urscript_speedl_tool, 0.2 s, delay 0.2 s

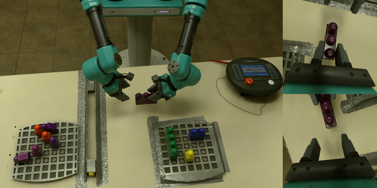R -61 1055 732, 57 82 0, -1 0 -100, 57. L 59 1070 730, -74 67 -6, -9 0 100, 31. Camera 1168, 1 83 56, 100 -1 0

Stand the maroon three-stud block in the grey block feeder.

speedl(in_tool([0.000, 0.000, 0.005, 0.03, -0.02, -0.06]), a=5) # right
rq_move(101) # right
speedl(in_tool([0.006, 0.008, 0.017, -0.04, 0.00, 0.03]), a=5) # left
rq_move(255) # left
